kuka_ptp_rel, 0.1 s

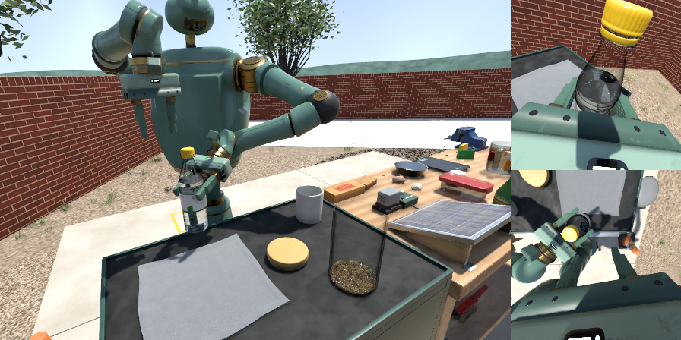R joints 105 -21 -91 41 -118 118 145, 461 137 312, 0 -1 -100, 84 -54 0, 56. L joints 65 57 -105 130 1 -79 123, 459 191 160, 93 -16 -34, -17 -99 1, 60. Torso joints 504. Camera 948 513 420, -90 -27 -35, -28 96 -4

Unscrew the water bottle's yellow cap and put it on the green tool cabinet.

R: PTP_REL {A1 0.07, A2 -0.06, A3 0.01, A4 -0.04, A5 0.01, A6 0.06, A7 -0.01}
L: PTP_REL {A1 0.10, A2 -2.41, A3 0.09, A4 -1.27, A5 0.39, A6 -0.22, A7 -0.26}
L: GRIP(55.2)
